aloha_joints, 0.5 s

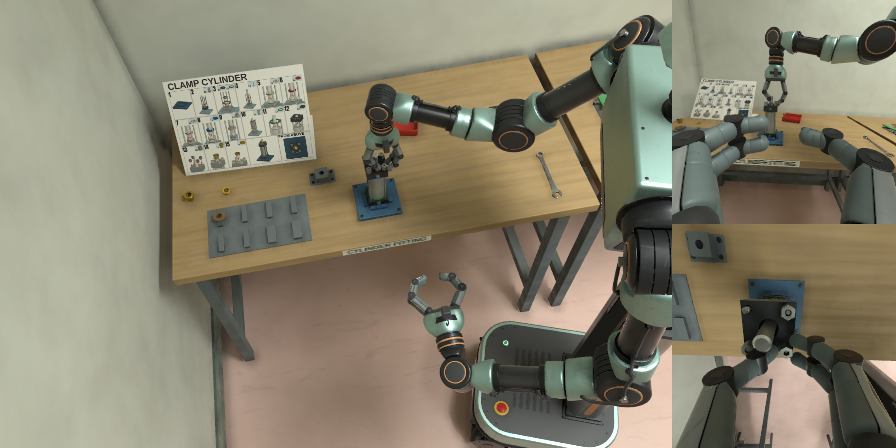R joints 34 0 67 0 -101 154, 593 -240 1042, 0 0 -100, -90 -43 0, 13, tips 0 -15 145, 12 14 147, -12 15 147. L joints -11 11 84 114 -73 -20, 422 95 1081, 37 -92 11, -93 -37 0, 29, tips 0 24 129, 12 -23 131, -12 -23 131. Torso joints 943. Base. Camera 395 754 2317, 19 -52 -84, -97 -21 -9
[-0.188, 0.190, 1.459, 1.982, -1.266, -0.351, 0.23, 0.000, 0.024, 0.129, 0.012, -0.023, 0.131, -0.012, -0.023, 0.131, 0.600, 0.007, 1.169, 0.007, -1.770, 2.690, 0.10, 0.000, -0.015, 0.145, 0.012, 0.014, 0.147, -0.012, 0.015, 0.147, 0.943, 0.000, 0.000, 0.000]

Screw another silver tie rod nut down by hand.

[-0.188, 0.190, 1.459, 1.981, -1.265, -0.351, 0.23, 0.000, 0.024, 0.129, 0.012, -0.022, 0.131, -0.012, -0.023, 0.130, 0.596, 0.003, 1.175, 0.009, -1.773, 1.862, 0.11, 0.000, -0.016, 0.145, 0.012, 0.014, 0.147, -0.012, 0.014, 0.147, 0.943, 0.000, 0.000, 0.000]
